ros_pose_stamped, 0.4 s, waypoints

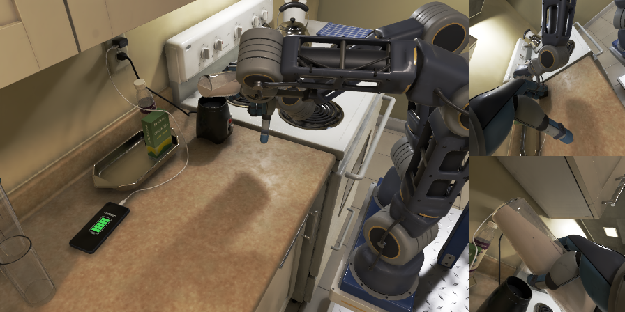R 709 5 229, 80 -10 -60, 54 -33 77, 47, tips 14 7 104, 17 68 105, 3 67 105, -11 71 102. L 517 190 271, 0 0 -100, -43 90 0, 81, tips 13 10 103, 18 -89 104, 3 -89 105, -11 -90 102. Camera 263 760 686, 39 -68 -63, -87 -49 -1
right_pose: {position: {x: 0.7087, y: 0.0052, z: 0.2291}, orientation: {x: 0.743, y: 0.496, z: 0.339, w: 0.295}}
right_gripper: {position: 0.0474}
right_thumb: {thumb_x: 0.0143, thumb_y: 0.0075, thumb_z: 0.1040}
right_index: {index_x: 0.0167, index_y: 0.0682, index_z: 0.1046}
right_middle: {middle_x: 0.0030, middle_y: 0.0668, middle_z: 0.1052}
right_ring: {ring_x: -0.0106, ring_y: 0.0710, ring_z: 0.1020}
left_pose: {position: {x: 0.5167, y: 0.1896, z: 0.2709}, orientation: {x: 0.222, y: -0.975, z: 0.001, w: 0.002}}
left_gripper: {position: 0.0806}
left_thumb: {thumb_x: 0.0126, thumb_y: 0.0103, thumb_z: 0.1033}
left_index: {index_x: 0.0177, index_y: -0.0890, index_z: 0.1043}
left_middle: {middle_x: 0.0034, middle_y: -0.0895, middle_z: 0.1053}
left_ring: {ring_x: -0.0105, ring_y: -0.0901, ring_z: 0.1021}

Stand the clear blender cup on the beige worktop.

right_pose: {position: {x: 0.6826, y: 0.0182, z: 0.2133}, orientation: {x: 0.689, y: 0.570, z: 0.168, w: 0.414}}
right_gripper: {position: 0.0320}
right_thumb: {thumb_x: 0.0122, thumb_y: 0.0406, thumb_z: 0.0979}
right_index: {index_x: 0.0172, index_y: 0.0491, index_z: 0.1023}
right_middle: {middle_x: 0.0036, middle_y: 0.0547, middle_z: 0.1015}
right_ring: {ring_x: -0.0102, ring_y: 0.0643, ring_z: 0.1015}
left_pose: {position: {x: 0.5168, y: 0.1894, z: 0.2708}, orientation: {x: 0.222, y: -0.975, z: 0.001, w: 0.002}}
